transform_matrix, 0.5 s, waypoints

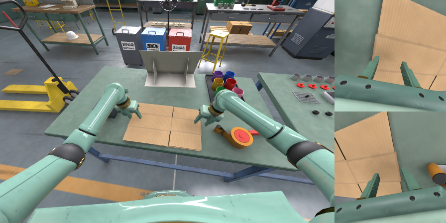R 476 -217 817, 7 26 -96, -17 -95 -27, 55. L 541 165 816, 5 -19 -98, -19 -97 18, 55. Base. Head -3 52. Camera 145 -4 1357, 62 -4 -79, -6 -100 0
right matrix: 0.983 -0.172 0.070 0.476 -0.184 -0.947 0.265 -0.217 0.021 -0.273 -0.962 0.817; gripper: 0.055
left matrix: 0.982 -0.185 0.045 0.541 -0.173 -0.965 -0.195 0.165 0.080 0.183 -0.980 0.816; gripper: 0.055
base: 0.000 0.000 0.000
head: -0.057 0.906

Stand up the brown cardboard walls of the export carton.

right matrix: 0.982 -0.178 0.061 0.475 -0.188 -0.945 0.268 -0.219 0.010 -0.274 -0.962 0.817
left matrix: 0.980 -0.192 -0.046 0.552 -0.197 -0.951 -0.237 0.181 0.002 0.241 -0.970 0.816
head: -0.059 0.905
